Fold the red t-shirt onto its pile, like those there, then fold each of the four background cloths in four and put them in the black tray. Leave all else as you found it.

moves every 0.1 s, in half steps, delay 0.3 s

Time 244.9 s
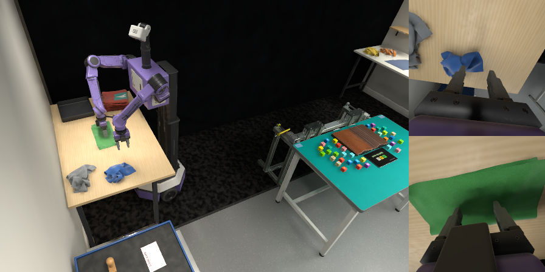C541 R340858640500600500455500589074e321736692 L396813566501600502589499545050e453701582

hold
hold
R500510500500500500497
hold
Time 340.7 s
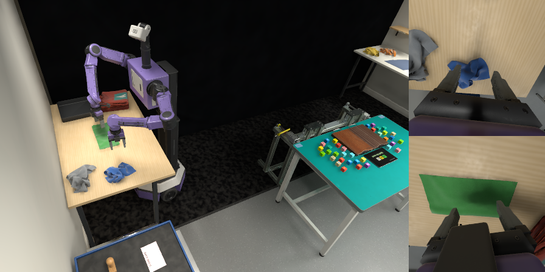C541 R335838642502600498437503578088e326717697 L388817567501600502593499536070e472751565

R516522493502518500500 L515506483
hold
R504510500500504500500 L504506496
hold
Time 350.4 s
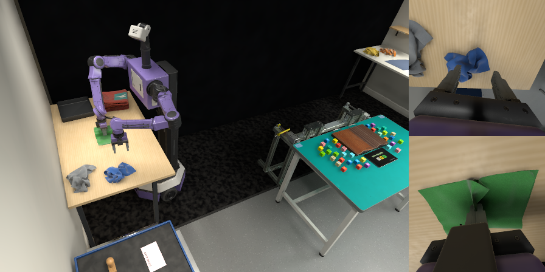C541 R341856638500600499455501589004e332727683 L393817562502600502595498532070e476751567

R492450500e491466530
R486452501e488468531
R480452501e488470533
R472454505e486474535
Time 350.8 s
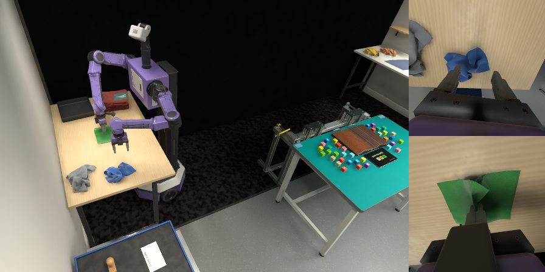C541 R340846638500600499455501589004e331720688 L393817562502600502595498532070e476751567

R466454504e484476539
R458456506e480480541
R454458506e480484541
R452464506e482488537
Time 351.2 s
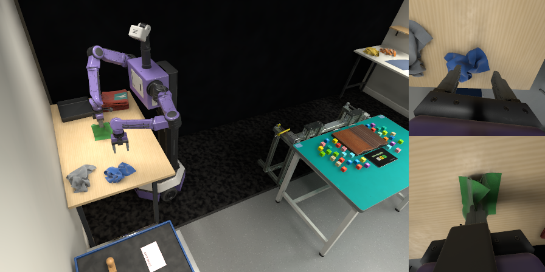C541 R336836638500600499455501589004e329715695 L393817562502600502595498532070e476751567

R454468506e484492531
R462476504e489494525
R470484503e491496520
R484494503e496498510
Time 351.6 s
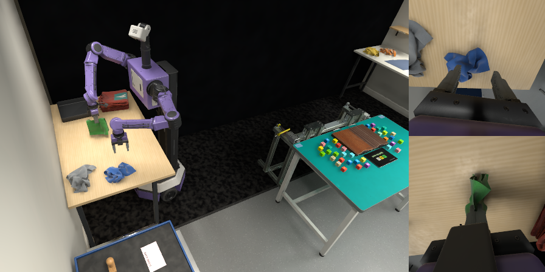C541 R327828639501600499455501589004e326713702 L393817562502600502595498532070e476751567

R492500502e498498504
hold
hold
hold
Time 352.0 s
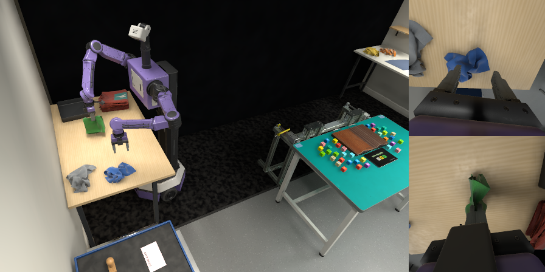C541 R324826640501600500455501589004e325712704 L393817562501600502595498532070e476751567

hold
hold
hold
hold
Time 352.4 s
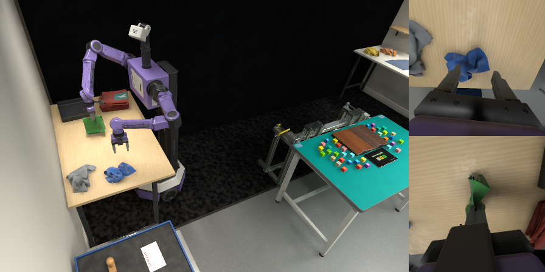C541 R324825640501600500455501589004e325712704 L393817562502600502595498532070e476751567

hold
hold
hold
hold
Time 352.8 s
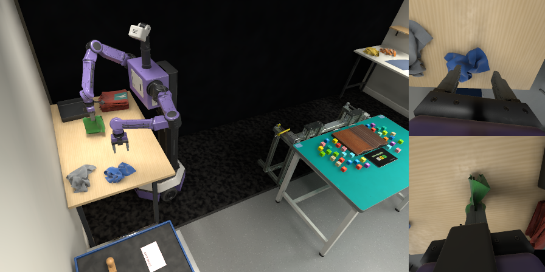C541 R324825640501600500455501589004e325712704 L393817562502600502595498532070e476751567

hold
hold
hold
hold
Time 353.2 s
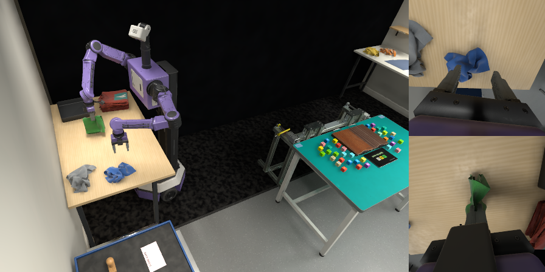C541 R324825640501600500455501589004e325712704 L393817562502600502595498532070e476751567

hold
hold
hold
hold
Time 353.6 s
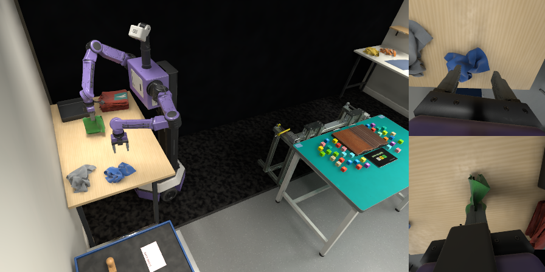C541 R324825640501600500455501589004e325712704 L393817562502600502595498532070e476751567

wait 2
R490506502
R478506505
R462506508
R451506510
R441506513
R435506519
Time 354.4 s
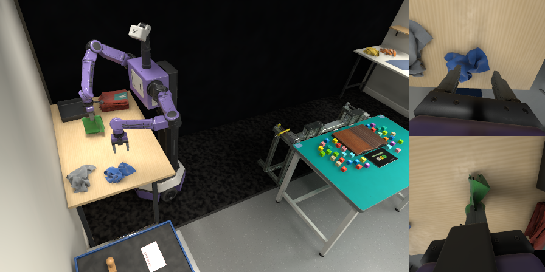C541 R320825640500600500455501589004e324713705 L393817562501600502595498532070e476751567

R433506525e476516531
R434504529500500502500e476514535
R438504533
R442506535
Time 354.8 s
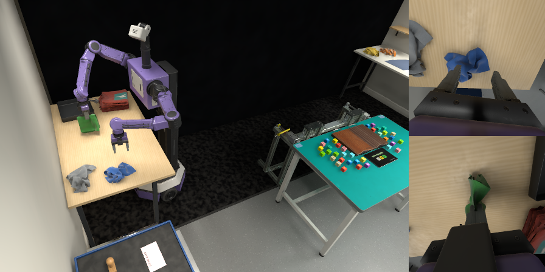C541 R309825643501600500455501589004e320715710 L393817562502600502595498532070e476751567

R446506539
R450506542
R452508544
R456512548
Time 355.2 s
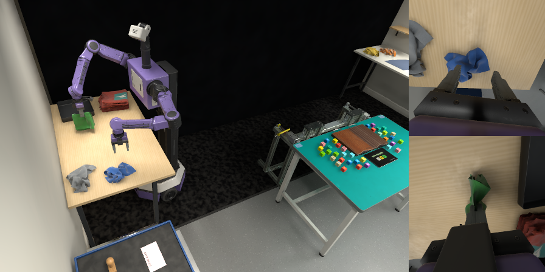C541 R299825650500600499455501589004e316717716 L393817562501600502595498532070e476751567

R457518550e484514539
R459522552
R459526554
R461526556
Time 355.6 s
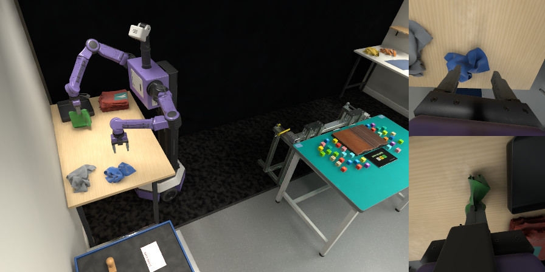C541 R291826658500600499455501589004e314718722 L393817562502600502595498532070e476751567

R463526556
R467526558
R469526557e490516542
R469526557
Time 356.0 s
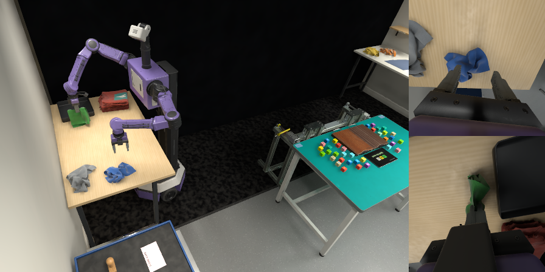C541 R284830668500600499455501589004e312721729 L393817562502600502595498532070e476751567

R469528557
R467530558
R469530557
R469528557
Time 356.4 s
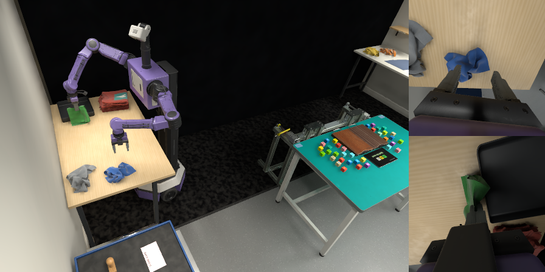C541 R279834678500600500455500589004e311723736 L393817562501600502595498532070e476751567

R469526557
R469526559e496522538
R469526559
R469528557
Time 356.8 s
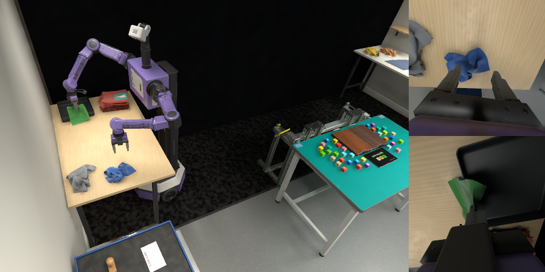C541 R273837688500600499455501589004e310726742 L393817562502600502595498532070e476751567

R469526557
R469526557498500500500
R469526559494500498500
R469528559490500494500
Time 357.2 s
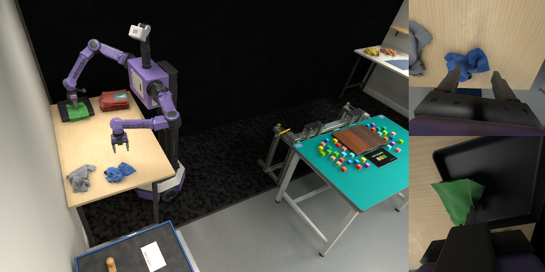C541 R268841698500600499455501589004e310730748 L393817562502600502595498532070e476751567

R469528561486500491500
R469530559483500489500
R471534557477500487500
R473538553471502485500
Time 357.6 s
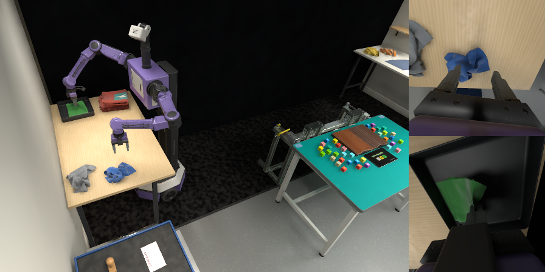C541 R263845708503600494455506589004e310735756 L393817562501600502595498532070e476751567

R478536541469502484500
R485532527471500487500
R491526514477500489500
R496520506482500493500
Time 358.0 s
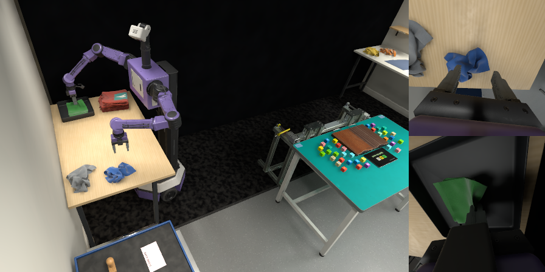C541 R258850717512597479457525587004e311745763 L393817562501600502595498532070e476751567

R498514502488500495500
hold
hold
hold
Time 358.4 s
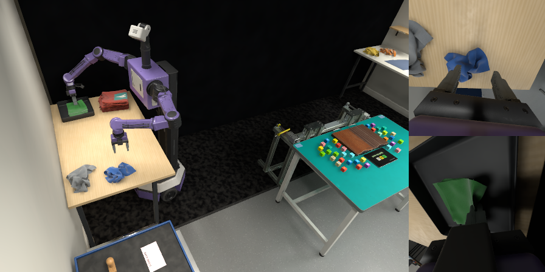C541 R257852719517593467458537583004e311751763 L393817562502600502595498532070e476751567

hold
hold
R500506500500500500515
R500506500500500500514
hold
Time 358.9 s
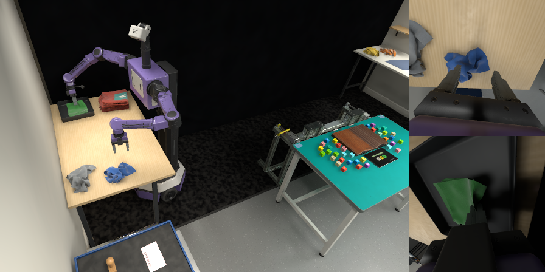C541 R257852719517593466458538583004e311752763 L393817562502600502595498532070e476751567

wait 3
R498502506506500502500
R493498512510500504500
R489490519516500509500
R485484523519500511500
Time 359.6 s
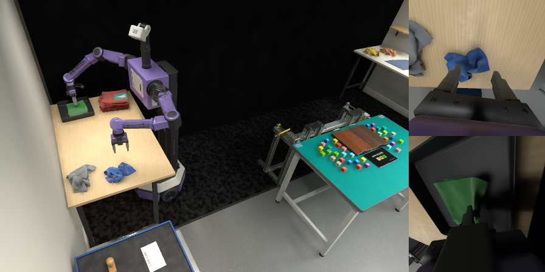C541 R257852719517593466458538583018e311751763 L393817562502600502595498532070e476751567

R485472525523500513500e507470514
R487464523525500513500e509464514
R493458514525500513500
R502456502523500513500
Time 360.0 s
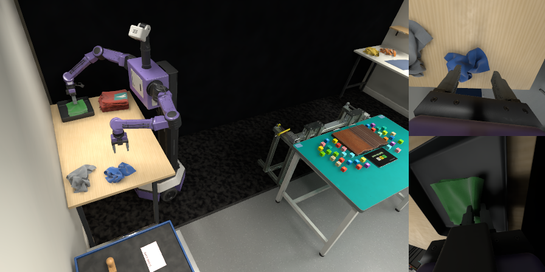C541 R255850723513596476457528586018e311747764 L393817562502600502595498532070e476751567

R508454492521500511500
R515454485522500509500
R517458481520500509500
R519462477516500507500
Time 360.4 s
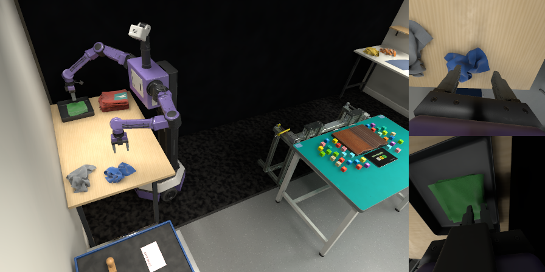C541 R254842725505599490455511589018e313739766 L393817562502600502595498532070e476751567

R521468477514500507500
R523472477512500507500
R527474473512500507500
R530474469510500504500
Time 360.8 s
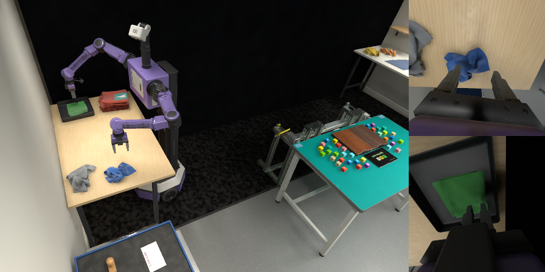C541 R257834722499600501455499589018e314732765 L393817562502600502595498532070e476751567

R534476466510500502500e505470482
R536480464508500502500e505472482
R538484464506500502500e505474482
R536488468506500502500e505476482
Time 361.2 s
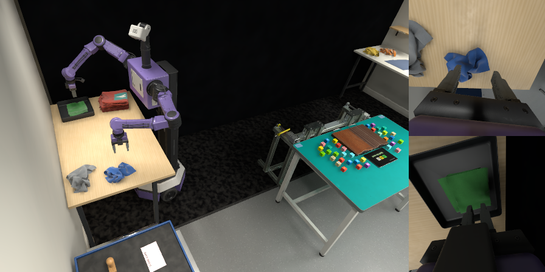C541 R261828717496600508455491589018e315726762 L393817562502600502595498532070e476751567

R529494473
R521498479
R513502487
hold
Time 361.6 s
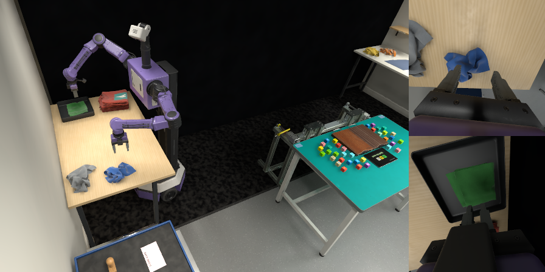C541 R267825711494599512455487589018e316721759 L393817562502600502595498532070e476751567

hold
hold
R509502486498496500526 L500508500500500500490
R519498471498490500500 L500512500
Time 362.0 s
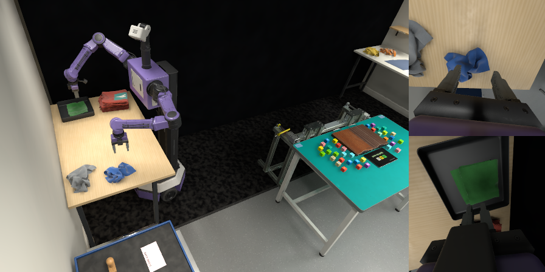C541 R270824709494599512456486589018e316721758 L393817562502600502595498532070e476752567

R531494449496484498500 L500516500
R537490434494480498500e497490480 L500520500
R544486418492474498500e497492478 L500522498500498500500
R549482410490470498500e497492476 L500524498
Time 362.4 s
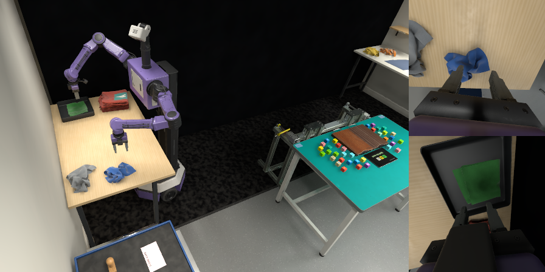C541 R272823706493599511452487587044e316719757 L393818562502600502595498532060e476752567

R551482408488468497500e497492474 L500524498
R549484410488468497500e495494474 L498524498500498502500
R546486414486470497500 L498524498
R542488418486470497500 L496524498500498500500
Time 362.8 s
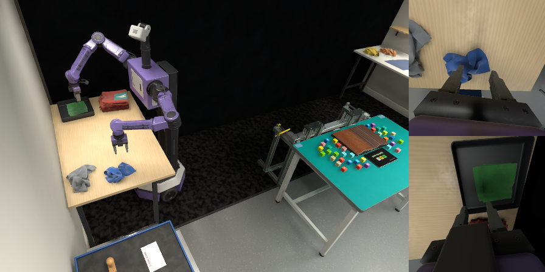C541 R279819692493600505439492579044e316718752 L393820562502600502594498533060e476752567

R540492426484470499500 L496524498500498500500
R538494430484468499500 L496524498500498500500
R537496438482468501500e494512498 L498524498500498500500
R539496442480468501500e494514504 L500524500500498500500
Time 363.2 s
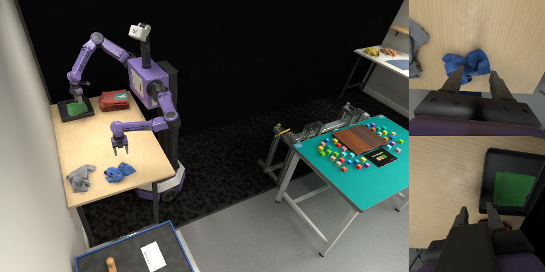C541 R287816677495600497425498566044e315717748 L393824561501600502594498534060e474752566

R541496448480468503500e494516508 L500524500
R541496448480468505500 L500524500500498500500
R542498452478468505500 L498524498
R540498454476470507500 L498524498500498500500
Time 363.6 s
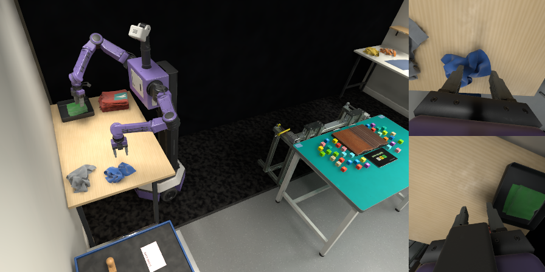C541 R294814665495599485414504550044e314719747 L392827561501600502594498535060e473753566

R540498456476470507500 L500524498
R540498458476470507500 L500522498
R540498460476472507500 L500522498
R540500464474474507500e495522518 L500524500500498500500
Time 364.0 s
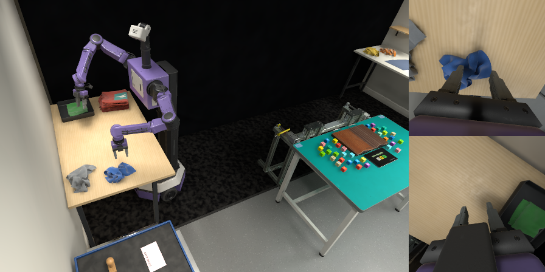C541 R302812657496596471406506532044e313721748 L392830561501600502593498536060e472753565

R538500466474476507500e493526518 L498524500
R536500468474478507500 L498524500
R535500472474480507500 L498524500
R533500474474480505500 L500526500500498500500
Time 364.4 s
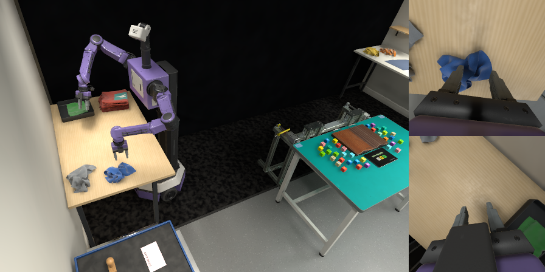C541 R309811650498590457401505515044e312724751 L392833560501600502593498537060e471754565

R533502476474482503500 L500524498
R533500478474484501500 L500522498
R531500478474486499500 L498522498
R529500479472486497500 L498524498
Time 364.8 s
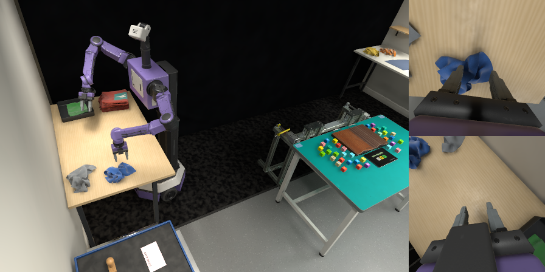C541 R315810644501582443400502502044e312727753 L392837560501600502593498537060e470754565

R529502479472486497500 L500524498498498500500
R529502481472486495500 L500524498
R529504481472486495500 L500524500
R531504484470486493500 L500526500
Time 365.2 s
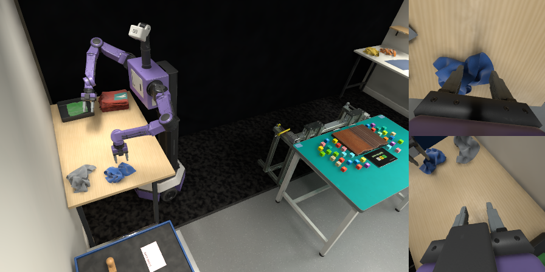C541 R320809640507572431400502492044e311732756 L392840560501600502593498538060e469755564

R531502482468486492500 L500526500e498510500
R531502484468486492500 L498526500
R529500483468486492500 L498524500
R527502487468486490500 L498524500500498502500
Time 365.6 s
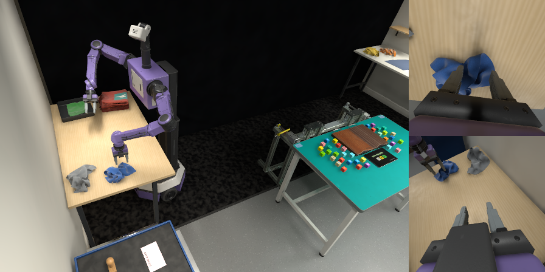C541 R326808637515559421401503483044e310739758 L392843560502600502592498539060e468756564

R527504489467486488500 L500524500
R526504493465486488500 L502524500
R526504493465486488500 L502524500
R524502495463484488500 L500524500
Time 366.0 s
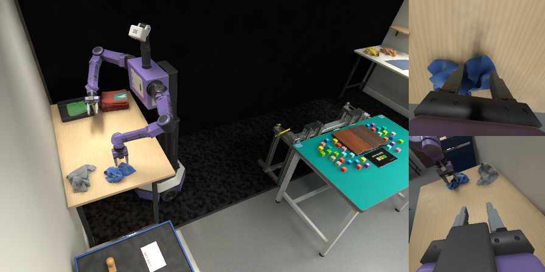C541 R331806633525542413404504474044e311759764 L391846560501600502592498539060e467757564

R524502495463484486500 L498524500
R524502497461484484500 L498524500
R522502497463486484500 L500522500
R520502499467486486500 L500520500
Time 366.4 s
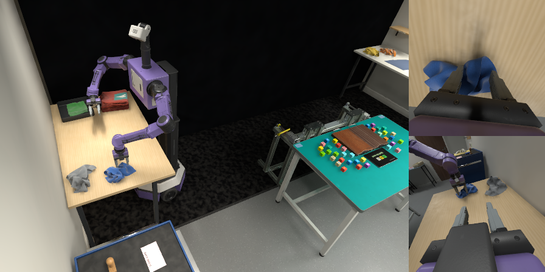C541 R336806632536522409407504464044e318778766 L391850560501600502592499539060e466758564

R516502501473488489500 L500518500
R514504501478492493500 L500516500
R508504500486496495500
R504506500494498498500
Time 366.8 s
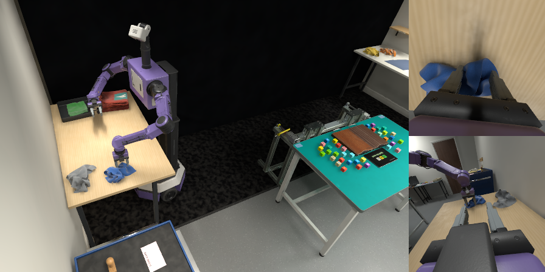C541 R340805632545499411411503455044e324791765 L391853560501600502592499539060e464759563

hold
hold
hold
L500506500502498498495
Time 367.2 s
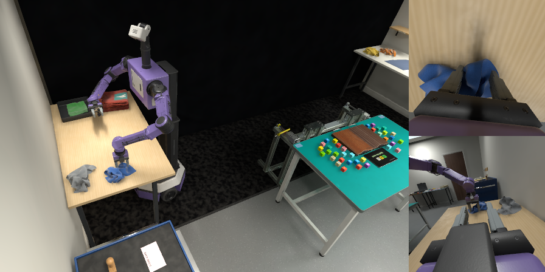C541 R341804633547491412412502453044e326794764 L391853560501600502592499539060e464759563

hold
L500506500500500500495
hold
L500506500500500500495
L500506500500500500500
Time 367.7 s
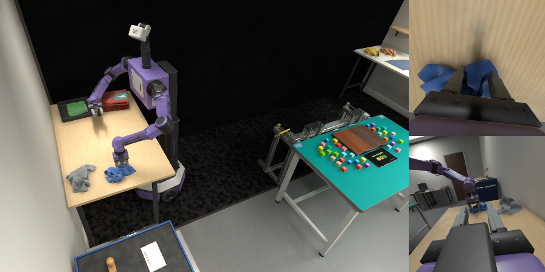C541 R341804633547491412412502453044e326794764 L391854560501600502592498540050e464759563

L500506500500500500495
hold
L500506500500500500495
hold
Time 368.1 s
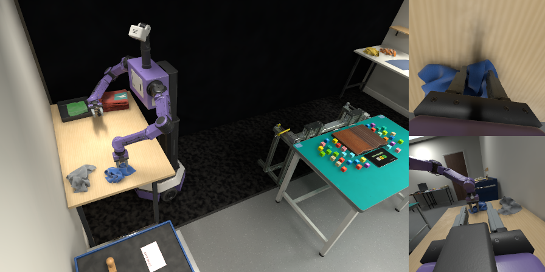C541 R341804633547491412412502453044e326794764 L391854560501600502592498540040e464759563

L500506500500500500495
hold
L500506500500500500495
hold
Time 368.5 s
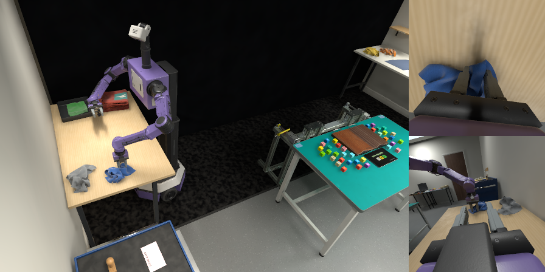C541 R341804633547491412412502453044e326794764 L391854560501600502592498540030e464759563

L500506500500500500495
hold
L500506500500500500495
hold
